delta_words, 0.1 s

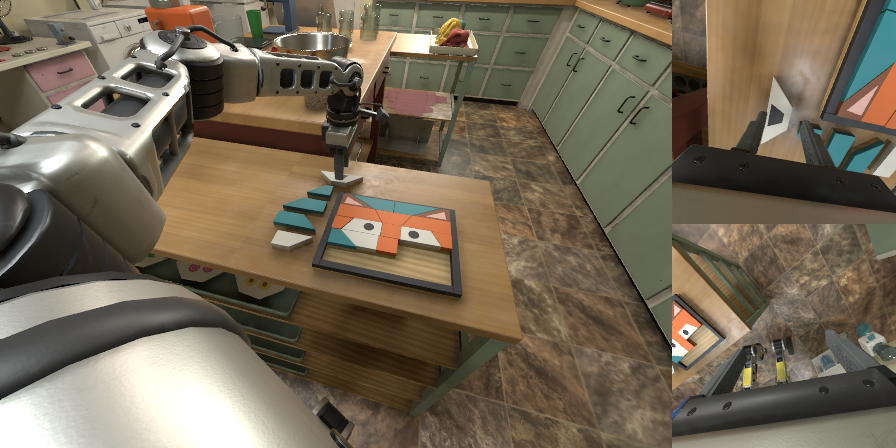R 460 120 113, 0 100 0, 78 0 -63, 110. L 15 380 561, 0 100 0, -24 0 -97, 47. Base. Head 39 46. Camera 434, 0 72 70, 100 0 0

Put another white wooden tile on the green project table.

R right 0 L right 5 up 13 near 43 tipnear 1 tipleft 1 B500500500 E499500
